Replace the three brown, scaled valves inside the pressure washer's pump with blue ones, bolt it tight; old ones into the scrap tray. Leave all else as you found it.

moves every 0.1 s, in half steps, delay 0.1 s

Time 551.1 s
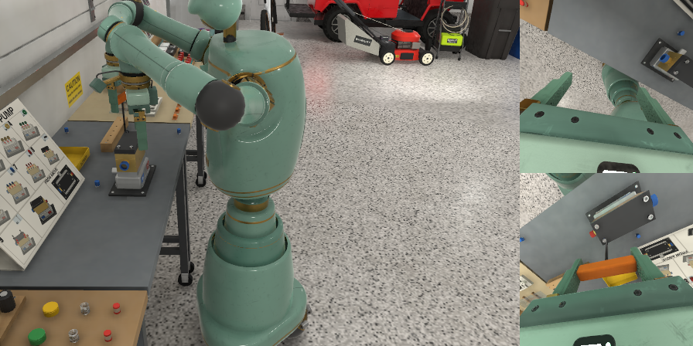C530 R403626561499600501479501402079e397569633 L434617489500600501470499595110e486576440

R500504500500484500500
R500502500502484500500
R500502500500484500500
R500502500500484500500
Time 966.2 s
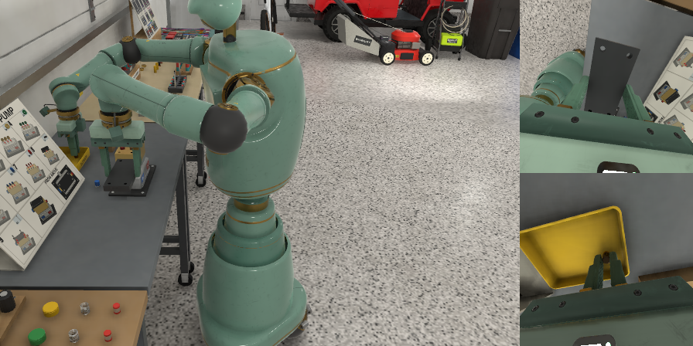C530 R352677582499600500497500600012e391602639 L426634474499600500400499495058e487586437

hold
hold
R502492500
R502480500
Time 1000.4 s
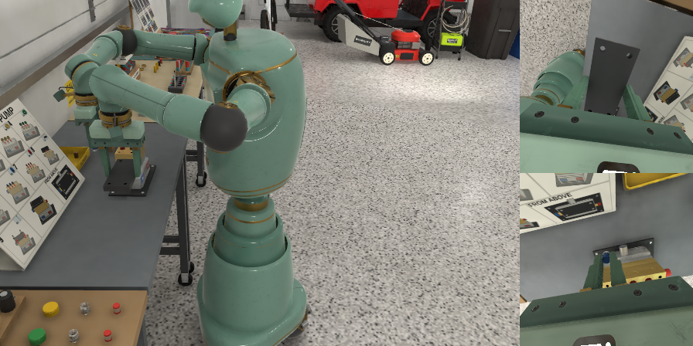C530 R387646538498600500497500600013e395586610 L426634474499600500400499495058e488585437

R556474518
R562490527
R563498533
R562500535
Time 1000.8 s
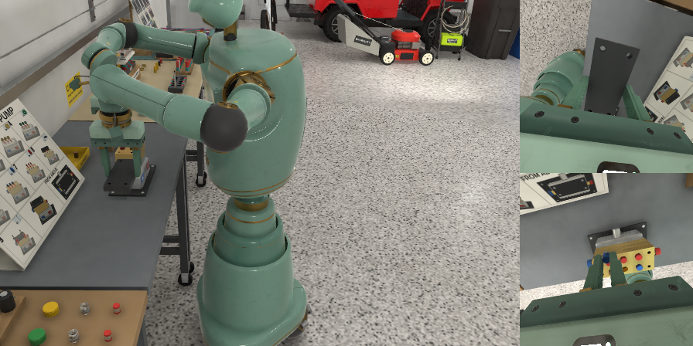C530 R399640541499600499497501600013e395582614 L426634474499600500400499495058e488585437

R557506532
R548514528
R530516517
R511516506
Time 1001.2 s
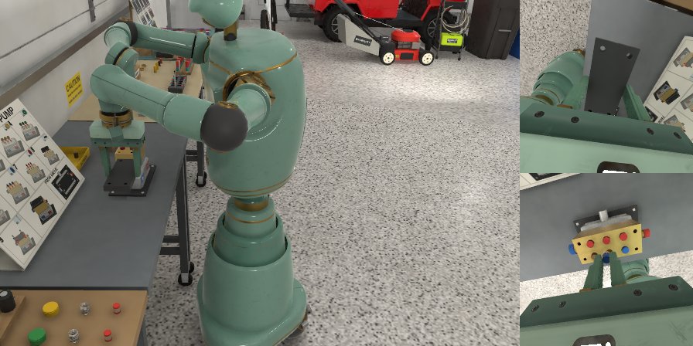C530 R411641548499600499497501600013e394583619 L426634474499600500400499495058e488585437

R502514502
R500508500
R502502500
R502500500
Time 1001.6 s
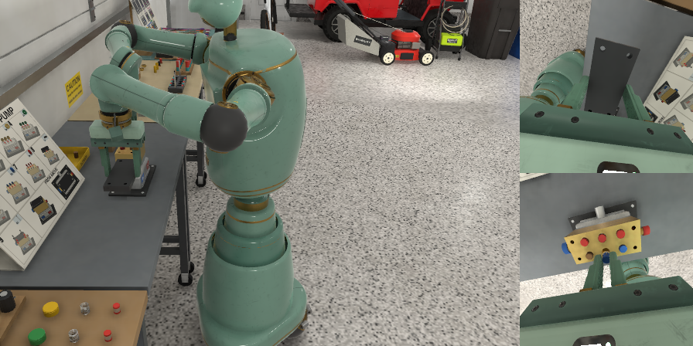C530 R412644549499600500497500600013e393585619 L426634474499600500400499495058e488585437

hold
hold
R500502500
R500506500
R500508500
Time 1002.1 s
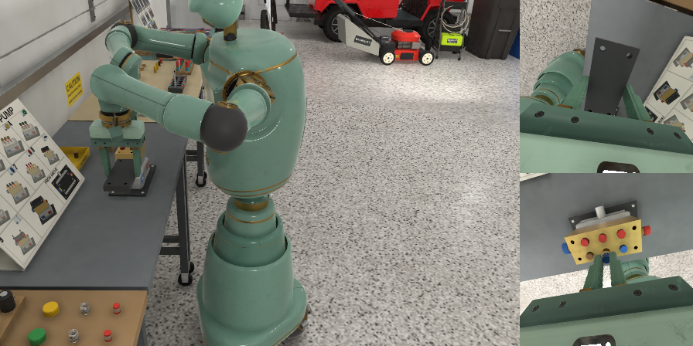C530 R412644549499600499497500600013e393585619 L426634474499600500400499495058e488585437

R500506502
R500504502
hold
hold
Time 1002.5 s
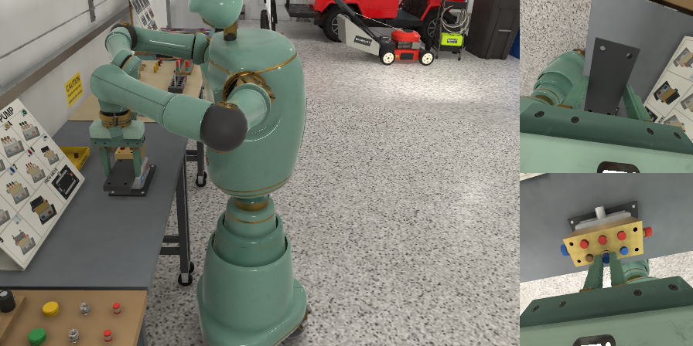C530 R412646549499600499496501600013e393586619 L426634474499600500400499495058e488585437

hold
hold
R502498500
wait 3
R502500502
hold
R500502500
R500502500
R500502502
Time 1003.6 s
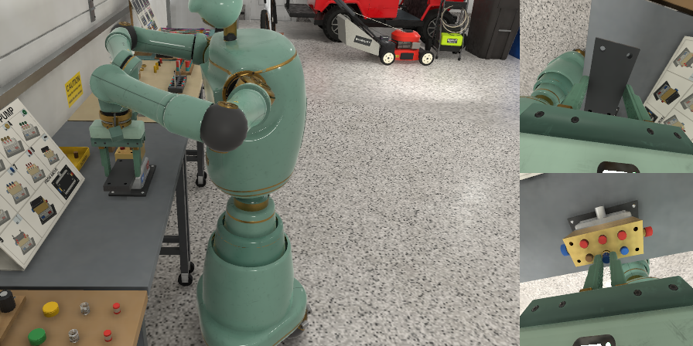C530 R412646548499600499497501600013e393587619 L426634474499600500400499495058e488585437

hold
R502502502
hold
R502502500
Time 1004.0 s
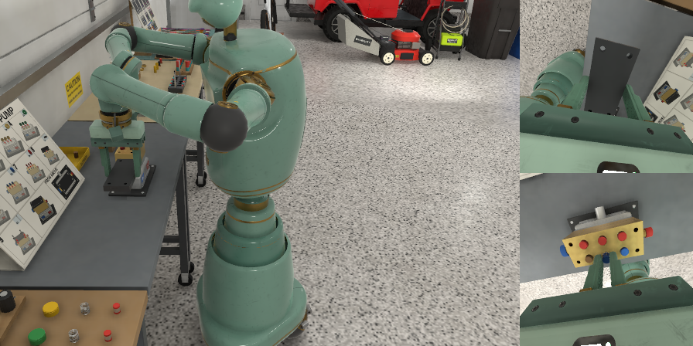C530 R412647549499600499497501600013e393587619 L426634474499600500400499495058e488585437

hold
R500502500
R500502500
R502504502
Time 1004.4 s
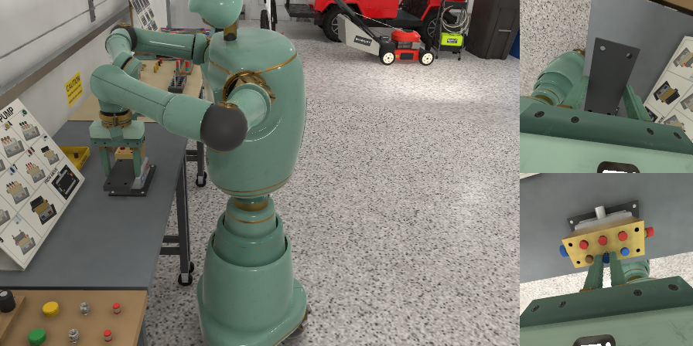C530 R412647548499600499497501600013e393587618 L426634474499600500400499495058e488585437

R502504502
R500504500
R500504500
R502504500
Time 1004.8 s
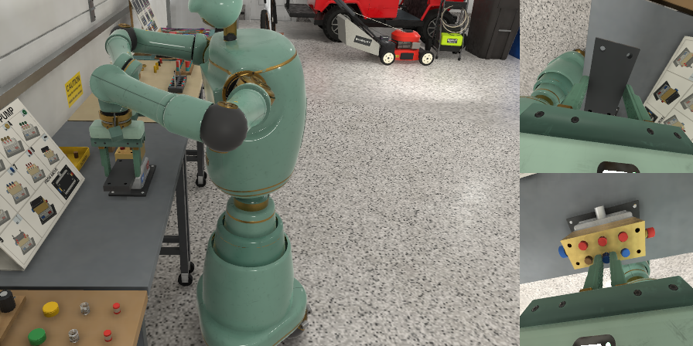C530 R412648548499600499497501600013e393588618 L426634474499600500400499495058e488585437

R502504500
R500504500
R500504500
hold
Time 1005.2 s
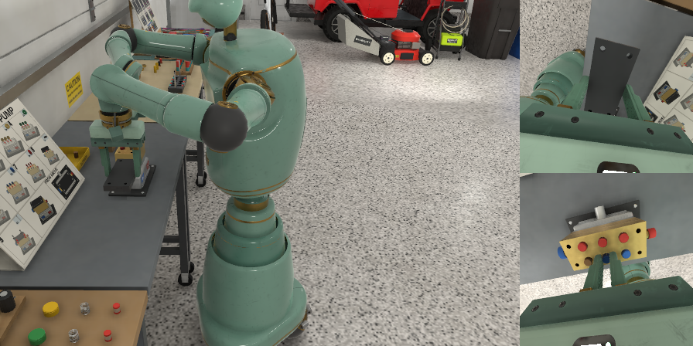C530 R412649548499600500497500600013e393588618 L426634474499600500400499495058e488585437

R502502500
R502502500
R502502500
hold
hold
R500500500
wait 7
R500500500500500500515
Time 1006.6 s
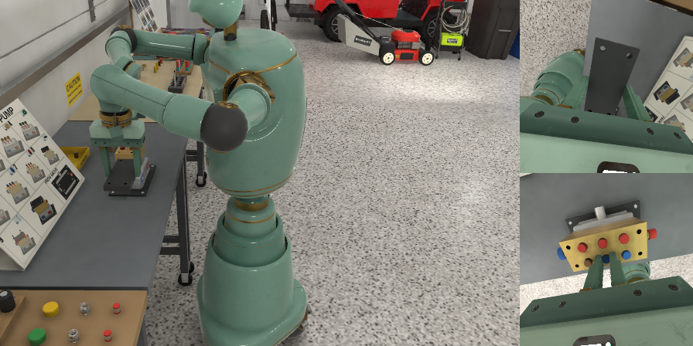C530 R412650548499600500497500600013e393589618 L426634474499600500400499495058e488585437

R500500500500500500508
hold
R502498502
hold
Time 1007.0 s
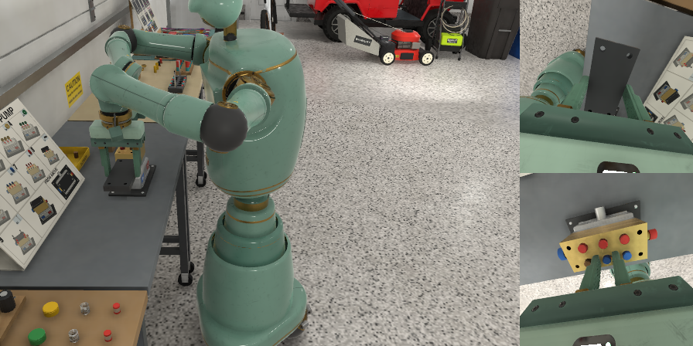C530 R412650548499600500496500600021e393589618 L426634474499600500400499495058e488585437

R502494502
R502490502
R502486502
R502486500
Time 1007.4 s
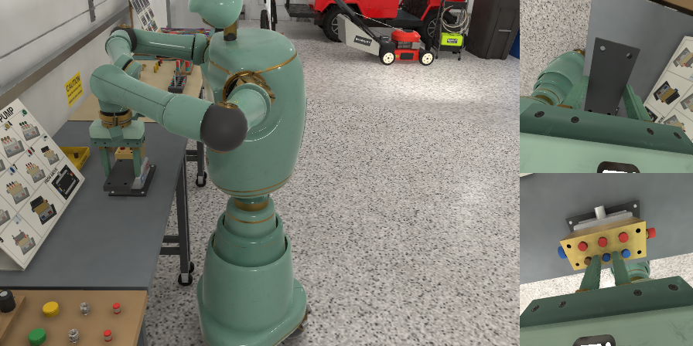C530 R412649548499600500497500600021e393588618 L426634474499600500400499495058e488585437

R502490487
R501494475
R501498471
R503500473500500502500
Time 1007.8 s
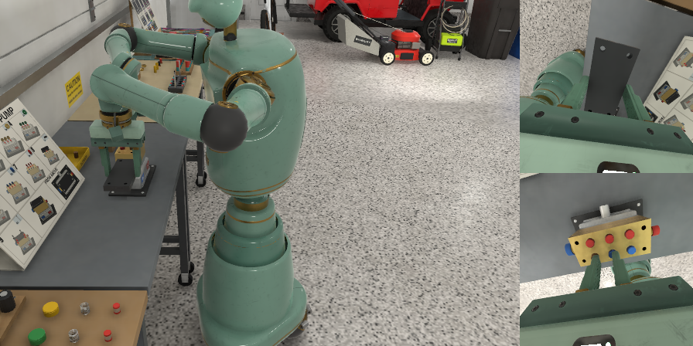C530 R412647545499600500496500600021e393587616 L426634474499600500400499495058e488585437

R502502479
R500502488500500500500
R501500496
hold
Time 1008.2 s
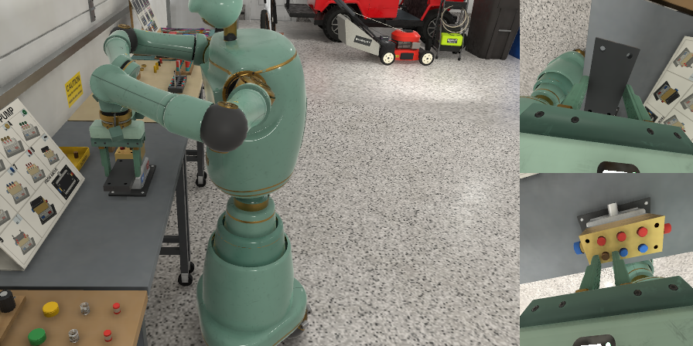C530 R412647541499600500497500600021e395587611 L426634474499600500400499495058e488585437

hold
R500500500
hold
R500502500
R502504500
R502506500
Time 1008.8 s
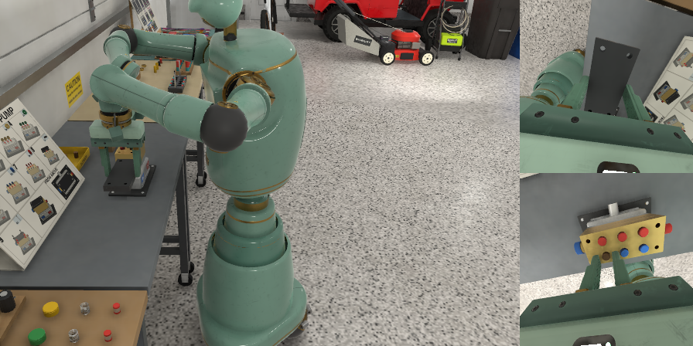C530 R412647541499600500496500600021e395587611 L426634474499600500400499495058e488585437

R502506500
R500506500
R500506500
hold
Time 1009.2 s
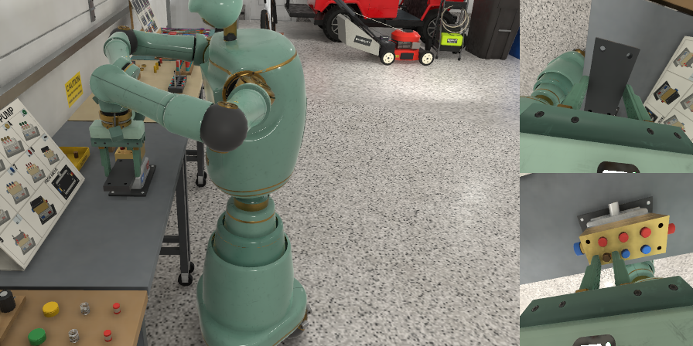C530 R412649540499600500496500600021e395588610 L426634474499600500400499495058e488585437

R502502502
hold
hold
R500500500
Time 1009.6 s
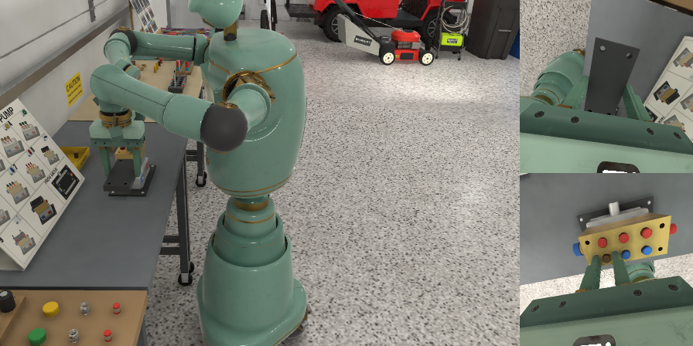C530 R412650540499600500496500600021e394589610 L426634474499600500400499495058e488585437

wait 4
R500500502500500500479
hold
hold
hold
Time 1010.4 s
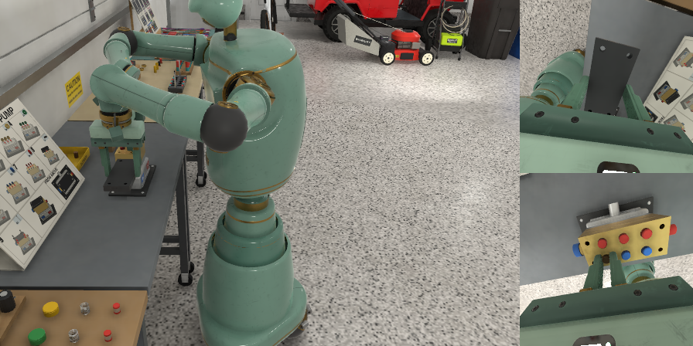C530 R412650540499600500496500600012e394589610 L426634474499600500400499495058e488585437

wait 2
R502498502
R502496502
R500494502
R500494502
R500492500
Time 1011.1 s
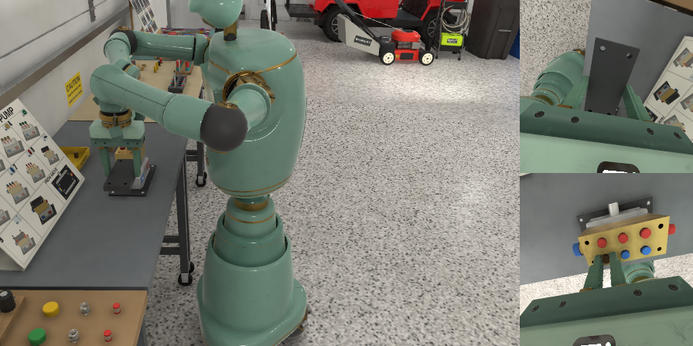C530 R412649541499600500496500600012e394588610 L426634474499600500400499495058e488585437

R500490500
R502490500
R502488502
R502488502
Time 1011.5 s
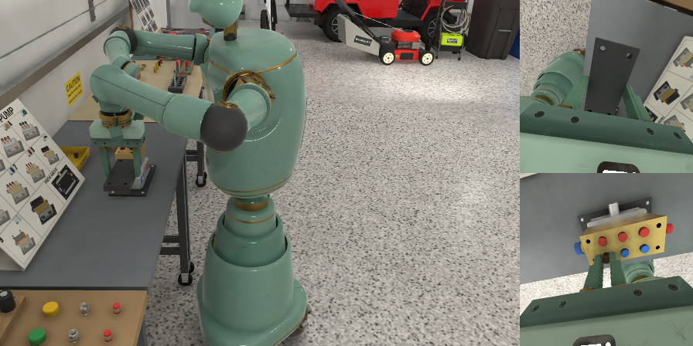C530 R412647540499600500497500600012e395587610 L426634474499600500400499495058e488585437

R500488502
R500488500
R502488500
R502488500
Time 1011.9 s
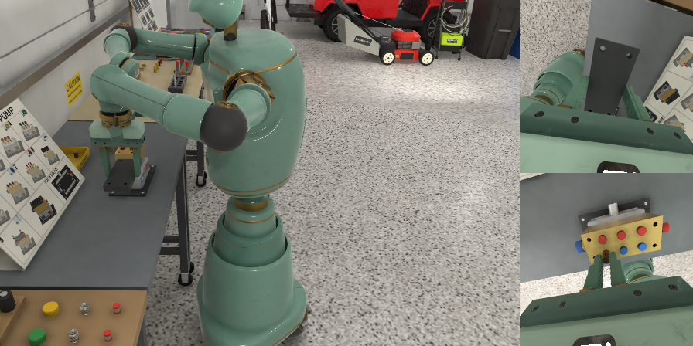C530 R412645541499600500496500600012e395586611 L426634474499600500400499495058e488585437

R500488502
R500488502
R502492502
hold
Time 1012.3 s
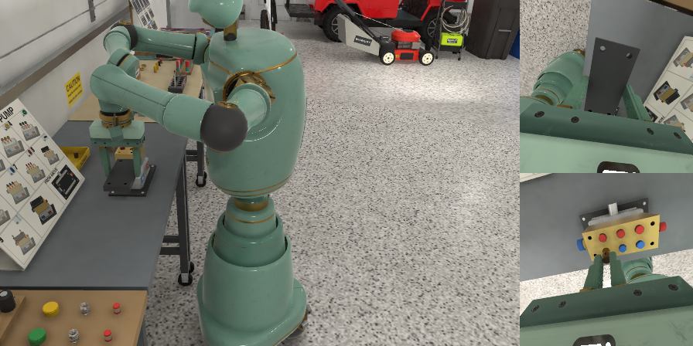C530 R412643541499600500496500600012e395584611 L426634474499600500400499495058e488585437

hold
R493498505
R479498510
R463498519
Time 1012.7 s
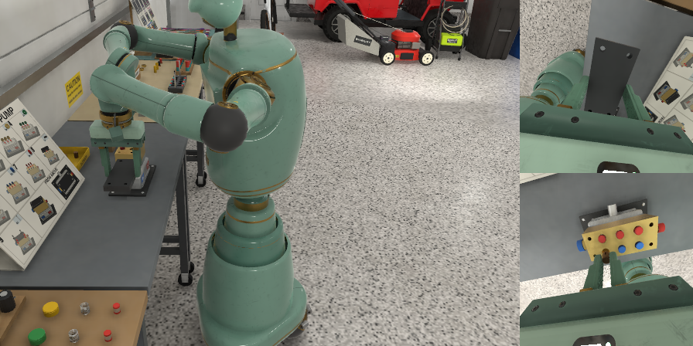C530 R411642541499600500496500600012e395584611 L426634474499600500400499495058e488585437

R450498528
R441498534500502500500
R440500536
R438504536
